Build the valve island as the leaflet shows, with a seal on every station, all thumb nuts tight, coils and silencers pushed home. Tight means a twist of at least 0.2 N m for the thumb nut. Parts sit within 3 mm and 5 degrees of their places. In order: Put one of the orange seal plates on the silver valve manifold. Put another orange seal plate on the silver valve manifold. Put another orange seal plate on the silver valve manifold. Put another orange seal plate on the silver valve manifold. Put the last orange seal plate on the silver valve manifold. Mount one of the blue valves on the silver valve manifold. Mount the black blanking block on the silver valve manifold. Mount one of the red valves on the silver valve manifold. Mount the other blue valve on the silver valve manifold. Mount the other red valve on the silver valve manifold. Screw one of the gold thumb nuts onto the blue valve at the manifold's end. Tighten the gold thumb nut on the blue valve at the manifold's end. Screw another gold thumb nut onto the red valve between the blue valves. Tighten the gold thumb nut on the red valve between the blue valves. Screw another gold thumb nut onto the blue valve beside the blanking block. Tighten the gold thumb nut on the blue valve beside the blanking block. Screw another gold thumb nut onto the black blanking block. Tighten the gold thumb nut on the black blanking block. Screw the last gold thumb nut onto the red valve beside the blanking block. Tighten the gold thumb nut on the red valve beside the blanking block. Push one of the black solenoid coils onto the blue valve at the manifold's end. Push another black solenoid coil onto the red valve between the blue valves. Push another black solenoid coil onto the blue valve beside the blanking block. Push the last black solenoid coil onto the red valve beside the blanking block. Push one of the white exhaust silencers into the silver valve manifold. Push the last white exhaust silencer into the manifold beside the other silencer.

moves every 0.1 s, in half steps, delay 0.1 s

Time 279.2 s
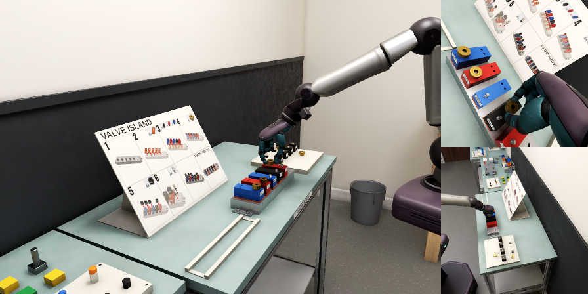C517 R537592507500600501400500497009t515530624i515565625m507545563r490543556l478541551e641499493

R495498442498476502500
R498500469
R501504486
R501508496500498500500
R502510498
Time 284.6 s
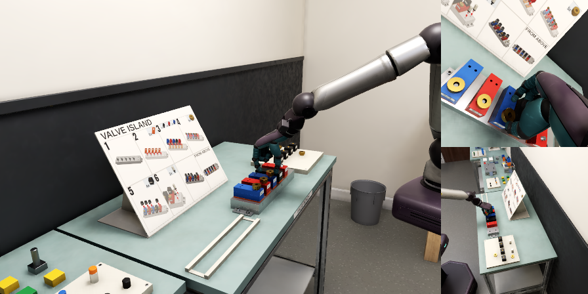C517 R532595498500600500413500550024t508516625i515567625m506544574r490540566l479539559e634504469

R553498490t503506500i500500501
R568496516t500501500
R565498540
R545500550
R519502557t499499500i499491498
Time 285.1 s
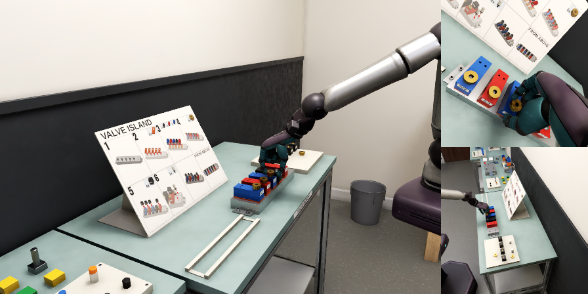C517 R538595496499600500413499550019t516526624i516578627m506544574r490540566l479539559e642500470

R486500538i499487498
R451498510i500495499
R436500485i500499500
R440500461i500501500e451526468
R461498449
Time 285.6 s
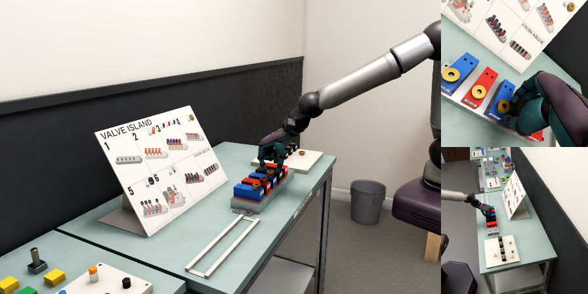C517 R535595501500600500414500550015t515525625i515566625m506544574r490540566l479539559e637502471

R489498445t507507499
R518498461t509512499i500501500
R553498490t503506499
R568498516t500501500
R563498539
